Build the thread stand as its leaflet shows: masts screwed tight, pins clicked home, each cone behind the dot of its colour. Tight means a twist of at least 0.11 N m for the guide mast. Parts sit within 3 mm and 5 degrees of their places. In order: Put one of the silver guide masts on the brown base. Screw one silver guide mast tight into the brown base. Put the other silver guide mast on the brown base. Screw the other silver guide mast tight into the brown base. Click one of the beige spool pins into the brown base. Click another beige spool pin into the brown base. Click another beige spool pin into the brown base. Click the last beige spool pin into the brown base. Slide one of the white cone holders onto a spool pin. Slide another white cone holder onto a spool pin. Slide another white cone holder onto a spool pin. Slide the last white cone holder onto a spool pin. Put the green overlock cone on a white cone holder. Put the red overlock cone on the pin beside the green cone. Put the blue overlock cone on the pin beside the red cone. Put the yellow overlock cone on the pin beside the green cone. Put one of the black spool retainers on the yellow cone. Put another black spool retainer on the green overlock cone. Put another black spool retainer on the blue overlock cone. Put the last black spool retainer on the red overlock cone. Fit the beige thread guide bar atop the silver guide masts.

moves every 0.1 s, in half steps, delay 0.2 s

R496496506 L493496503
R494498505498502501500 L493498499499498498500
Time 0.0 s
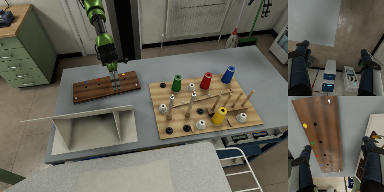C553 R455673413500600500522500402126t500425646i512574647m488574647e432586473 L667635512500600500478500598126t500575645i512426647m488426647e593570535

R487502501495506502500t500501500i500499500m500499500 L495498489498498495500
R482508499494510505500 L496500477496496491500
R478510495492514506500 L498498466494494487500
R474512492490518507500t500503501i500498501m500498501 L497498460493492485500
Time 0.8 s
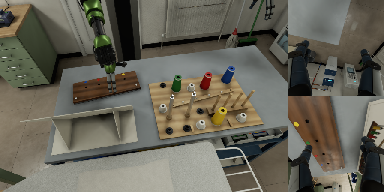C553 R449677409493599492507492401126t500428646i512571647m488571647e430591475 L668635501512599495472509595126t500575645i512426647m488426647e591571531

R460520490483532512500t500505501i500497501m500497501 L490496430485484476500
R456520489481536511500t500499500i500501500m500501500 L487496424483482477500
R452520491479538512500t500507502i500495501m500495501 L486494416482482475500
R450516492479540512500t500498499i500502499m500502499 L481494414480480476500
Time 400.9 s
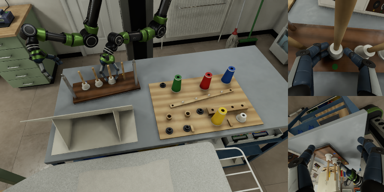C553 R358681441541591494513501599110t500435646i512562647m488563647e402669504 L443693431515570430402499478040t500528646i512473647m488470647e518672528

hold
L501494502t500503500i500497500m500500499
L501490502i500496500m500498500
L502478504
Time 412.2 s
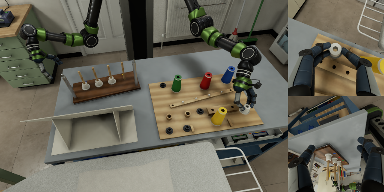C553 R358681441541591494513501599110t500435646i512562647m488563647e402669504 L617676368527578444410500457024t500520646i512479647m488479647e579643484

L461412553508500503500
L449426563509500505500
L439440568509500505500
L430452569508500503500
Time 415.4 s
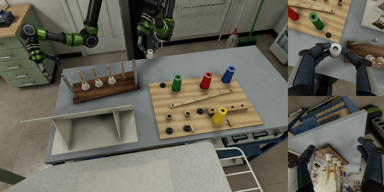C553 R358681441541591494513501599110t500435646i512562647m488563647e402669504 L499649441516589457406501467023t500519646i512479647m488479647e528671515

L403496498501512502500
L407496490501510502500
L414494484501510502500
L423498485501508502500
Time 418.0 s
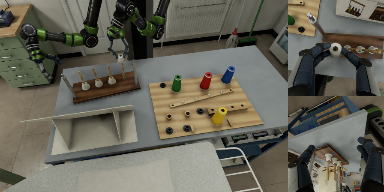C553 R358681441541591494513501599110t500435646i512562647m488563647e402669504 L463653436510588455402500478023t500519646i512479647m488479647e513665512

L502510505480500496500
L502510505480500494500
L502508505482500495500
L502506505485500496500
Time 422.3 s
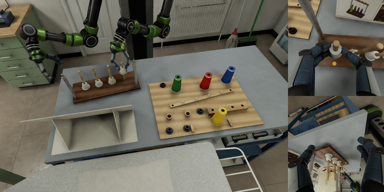C553 R358681441541591494513501599110t500435646i512562647m488563647e402669504 L462677436516573434403501477023t500520646i512479647m488480646e526675532

L502552505
L502548504
L502542504
L501534502
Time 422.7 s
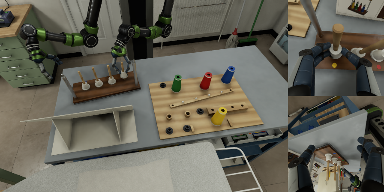C553 R358681441541591494513501599110t500435646i512562647m488563647e402669504 L462687437517570430403501477023t500520646i512480647m488480646e529677535

L501526502
hold
hold
L502504504
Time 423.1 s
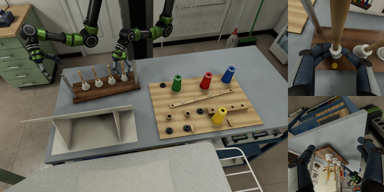C553 R358681441541591494513501599110t500435646i512562647m488563647e402669504 L462692436517570430403501477023t500520646i512479647m488480646e530677536

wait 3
L501506502t500495498i500505498m500503499
Lt500498500i500502500m500501500
Lt500501500i500499500m500499500
Lt500502500i500498500m500498500
L503502501t500503500i500497500m500497500
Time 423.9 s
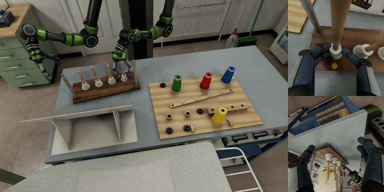C553 R358681441541591494513501599110t500435646i512562647m488563647e402669504 L462692437517570430403501477024t500520646i512479647m488479646e530677536

Lt500504500i500496500m500496500
Lt500507500i500495500m500493501
Lt500505500i500497500m500492501
Lm500494501
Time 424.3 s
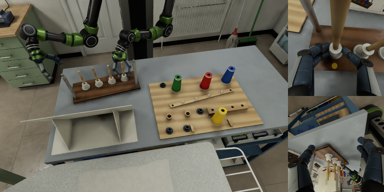C553 R358681441541591494513501599110t500435646i512562647m488563647e402669504 L462693436517570430403501477033t500525646i512474647m488475646e531677536

Lm500500501
Lm500502500
hold
hold
L502494504t500503500i500497500m500498500
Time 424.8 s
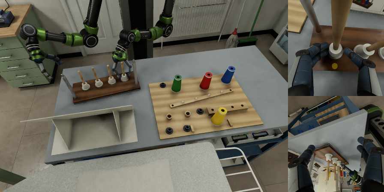C553 R358681441541591494513501599110t500435646i512562647m488563647e402669504 L462693436517570430403501477038t500528646i512473647m488472647e531677536

L502488504t500504500m500497500
L502478504i500497500
L500466504
L499448507
L500434509
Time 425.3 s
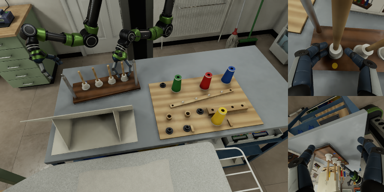C553 R358681441541591494513501599110t500435646i512562647m488563647e402669504 L462690437517570430403501477045t500532646i512470647m488470647e530677536

L502434508
L503442507503500501500i500499500m500499500
L502442505505500502500
L504434505507500501500
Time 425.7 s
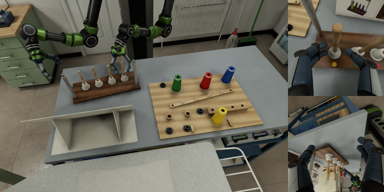C553 R358681441541591494513501599110t500435646i512562647m488563647e402669504 L462681438517570430403501477045t500532646i512470647m488469647e528676534

L504422505508500503500
L504410505510500502500t500501500i500499500m500499500
L508402503511500504500
L517400503511500504500t500503500i500498500m500498500
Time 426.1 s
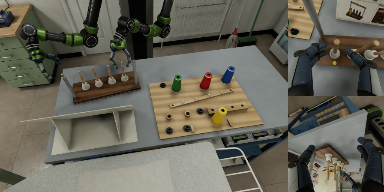C553 R358681441541591494513501599110t500435646i512562647m488563647e402669504 L462670438516573433403501478046t500532646i512469647m488469647e523674529

L541420508511498504500
L566442514511494504500t500503500i500497500m500497500
L592470519512492501500
L607484522510490502500t500503500i500496500m500496500
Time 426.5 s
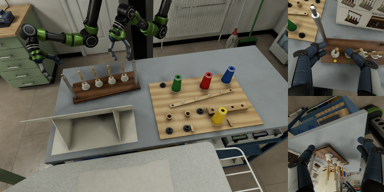C553 R358681441541591494513501599110t500435646i512562647m488563647e402669504 L467654439514577438403500477051t500535646i512467647m488467647e519671523

L616494522512490501500t500503500
L615496520510490502500t500503500i500496500m500497500
L613496512510492502500m500498500
L608500501510492502500t500502500m500498500
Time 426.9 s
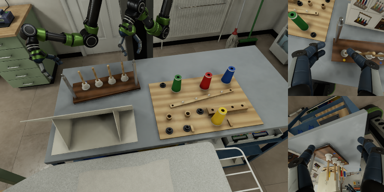C553 R358681441541591494513501599110t500435646i512562647m488563647e402669504 L485652443516581444404500472057t500538646i512463647m488463647e526673524

L609500483507492501500t500502500m500498500
L608502471507490501500t500502500i500498500m500498500
L609504459504490500500
L608506457504490500500t500502500i500498500m500498500
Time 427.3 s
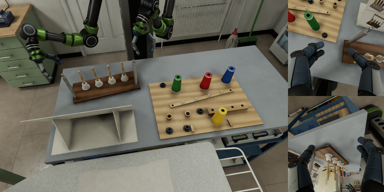C553 R358681441541591494513501599110t500435646i512562647m488563647e402669504 L501653442517584448405500468061t500540646i512462647m488462647e533674523

L608508457504492500500
L605508456504492500500
L599514452503494501500
L590524448503496501500
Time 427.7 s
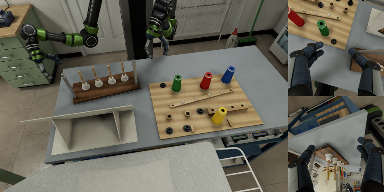C553 R358681441541591494513501599110t500435646i512562647m488563647e402669504 L519654435519585452407500464064t500541646i512460647m488460647e538674520

L582536438503498501500
L573546434
L560556439
L546562452
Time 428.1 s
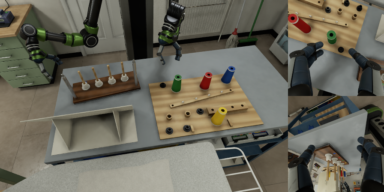C553 R358681441541591494513501599110t500435646i512562647m488563647e402669504 L535659424519587454408500462065t500542646i512460647m488460647e543673516

L530566469
L516566482500500500500
L507558490
L503548497
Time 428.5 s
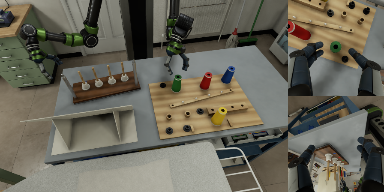C553 R358681441541591494513501599110t500435646i512562647m488563647e402669504 L541670417519587454408500461065t500542646i512460647m488460647e545674518

L502538499
L503532501
L503522501
L503514501
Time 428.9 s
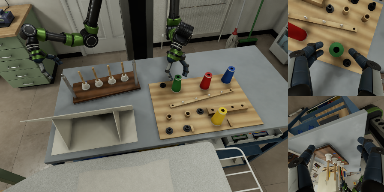C553 R358681441541591494513501599110t500435646i512562647m488563647e402669504 L541677416520587455408501462065t500542646i512460647m488460647e545675522

hold
L501502502
hold
hold
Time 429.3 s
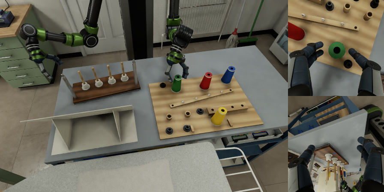C553 R358681441541591494513501599110t500435646i512562647m488563647e402669504 L542680416519587454408501461065t500542646i512460647m488460647e546675522

Lt500495500i500505500m500505500
L499498503
Lt500495500i500505500m500505500
Lt500495500i500505500m500505500
Lt500495500i500506500m500505500
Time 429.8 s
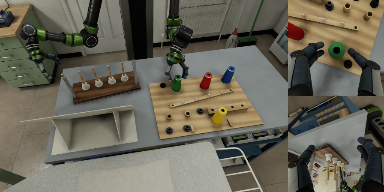C553 R358681441541591494513501599110t500435646i512562647m488563647e402669504 L541680416519587454408501462057t500538646i512464647m488463647e545675522

Lt500495500i500506500m500505500
L503500501t500495500i500506500m500505500
Lt500495500i500506500m500506500
Lt500495500i500506500m500506500
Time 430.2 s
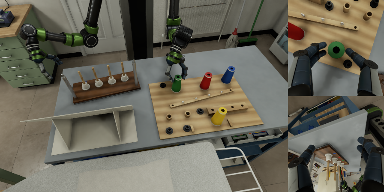C553 R358681441541591494513501599110t500435646i512562647m488563647e402669504 L541680416520587454408501462046t500532646i512470647m488469647e545675522

L501498502t500494500i500506500m500506500
Lt500494500i500506500m500506500
Lt500500499i500506500m500501500
Lt500495498i500505498m500505498
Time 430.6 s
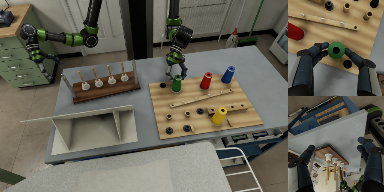C553 R358681441541591494513501599110t500435646i512562647m488563647e402669504 L541680415519587454408501462035t500527646i512476647m488474647e545675522

Lt500489496i500508497m500508497
Lt500484495i500510496m500511496
Lt500485496m500510497
hold
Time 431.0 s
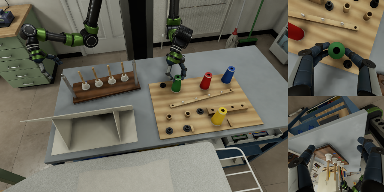C553 R358681441541591494513501599110t500435646i512562647m488563647e402669504 L541680415520587454408501462033t500526645i512478647m488475646e545675522

hold
L502488504
L502478504
L500464504
L500454504
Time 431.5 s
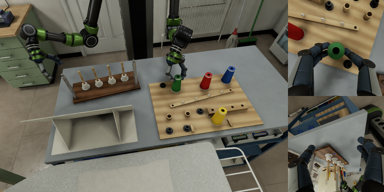C553 R358681441541591494513501599110t500435646i512562647m488563647e402669504 L541678416519587454408501462032t500526645i512477647m488475646e545675522

L496444506
L493438510
L488432517
L483428521500502500500
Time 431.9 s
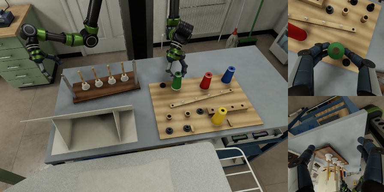C553 R358681441541591494513501599110t500435646i512562647m488563647e402669504 L541672416519587454408500462032t500526645i512477647m488475646e545674518

L479422525500504500500
L476420529
L470422531501504502500
L464426532
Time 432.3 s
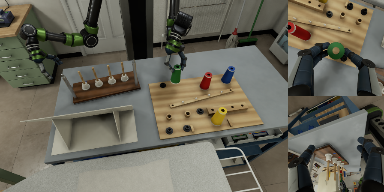C553 R358681441541591494513501599110t500435646i512562647m488563647e402669504 L537658420519587454407500463032t500526645i512477647m488475646e544671512

L454436534500504500500
L447444538500504500500
L438456542500506500500
L430464545
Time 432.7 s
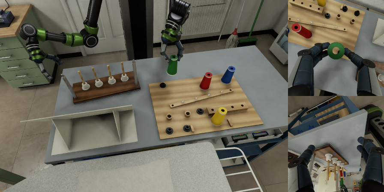C553 R358681441541591494513501599110t500435646i512562647m488563647e402669504 L531648424518587454406500465032t500526645i512477647m488475646e541669507

L427468547500506500500
L425468547500506500500
L423468548
L423468548501506502500
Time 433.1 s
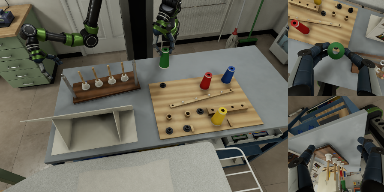C553 R358681441541591494513501599110t500435646i512562647m488563647e402669504 L518642432516587453405500468032t500526645i512477647m488475646e535668506

L421472543
L419476535500506500500
L414482524500506500500
L412486514500506500500
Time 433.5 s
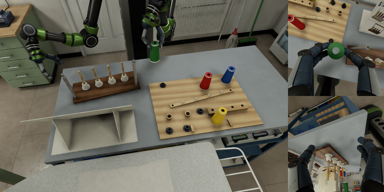C553 R358681441541591494513501599110t500435646i512562647m488563647e402669504 L506637438515587453405500470032t500526645i512477647m488475646e527666505

L412492505
L413494502501506502500
L412496500
L410494501498506501500
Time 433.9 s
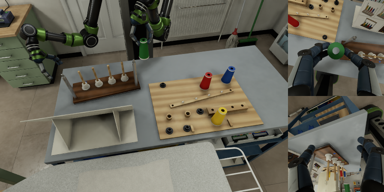C553 R358681441541591494513501599110t500435646i512562647m488563647e402669504 L491635439514587452404501473032t500526645i512477647m488475646e519663505

L411492497498504501500
L409494493498504501500
L410496486
L410500482500504500500
